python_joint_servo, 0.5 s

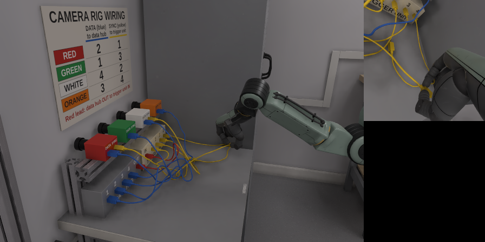R joints -27 12 108 -38 -102 35, 565 115 69, -9 -22 -97, 90 -44 1, 0, tips 22 42 128, 25 68 131, 8 54 75, -13 51 67. Torso joints 631. Camera 197 963 512, 53 -77 -36, -83 -56 0
arm.servo_j([-0.479, 0.214, 1.890, -0.664, -1.780, 0.603])
arm.gripper.move(0.000)
arm.move_thumb(0.022, 0.042, 0.128)
arm.move_index(0.025, 0.068, 0.131)
arm.move_middle(0.008, 0.054, 0.075)
arm.move_ring(-0.013, 0.051, 0.067)
torso.move(0.631)

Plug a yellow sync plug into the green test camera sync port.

arm.servo_j([-0.358, 0.202, 2.106, -0.184, -1.678, 0.164])
arm.gripper.move(0.001)
arm.move_thumb(0.023, 0.051, 0.123)
arm.move_index(0.026, 0.058, 0.126)
arm.move_ring(-0.013, 0.051, 0.068)
